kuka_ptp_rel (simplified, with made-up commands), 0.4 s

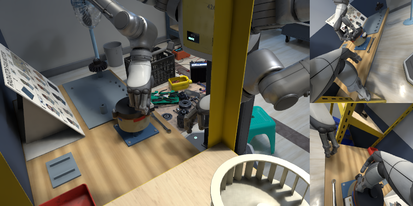R joints 109 36 -95 108 -110 50 -108, 517 87 106, 0 0 -100, 81 58 0, 7, tips 17 34 123, 18 67 124, 7 47 80, -11 43 71. L joints 103 96 -126 127 -71 22 153, 429 265 67, 0 0 -100, -56 83 0, 104, tips 9 10 133, 26 -112 134, 7 -112 135, -11 -43 71. Torso joints 662. Base. Camera 901 583 553, -53 -63 -56, -72 69 -8

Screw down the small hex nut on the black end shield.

R: PTP_REL {A1 -1.89, A2 2.67, A3 -0.86, A4 -2.03, A5 6.71, A6 -9.39, A7 -20.23}
R: GRIP(6.3)
L: PTP_REL {A1 0.27, A2 0.13, A3 0.12, A4 0.05, A5 0.13, A6 0.35, A7 0.08}
L: GRIP(103.1)
SET_torso({t1 -2.1})
